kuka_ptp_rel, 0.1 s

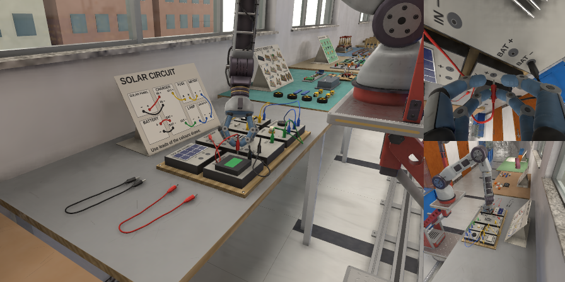R joints -6 52 124 -117 -32 -86, 549 157 82, -22 45 -87, -87 -50 -3, 22, tips 18 -20 130, 18 18 128, -18 10 144, -18 -13 145. Torso joints 561. Base. Camera 132 953 451, 50 -78 -37, -84 -54 -1

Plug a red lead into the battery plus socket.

; hold
